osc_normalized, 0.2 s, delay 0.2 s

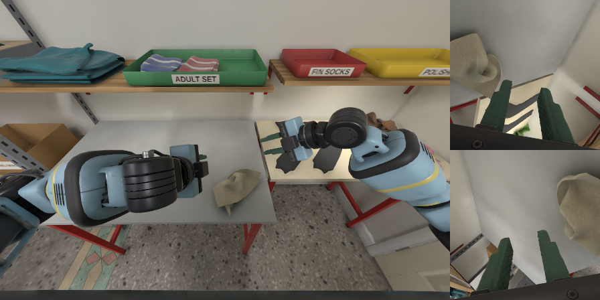R 549 -134 959, 42 61 -67, -61 -35 -71, 31. L 469 64 961, 70 -23 -68, 71 10 70, 32. Base. Head 0 46. Camera 200 0 1298, 70 0 -72, 0 -100 0

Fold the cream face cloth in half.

[-0.013, -0.038, -0.171, 0.012, -0.035, 0.096, 0.42, -0.092, -0.050, -0.178, 0.011, -0.039, 0.025, 0.42, 0.000, 0.000, 0.000, 0.000, 0.000]
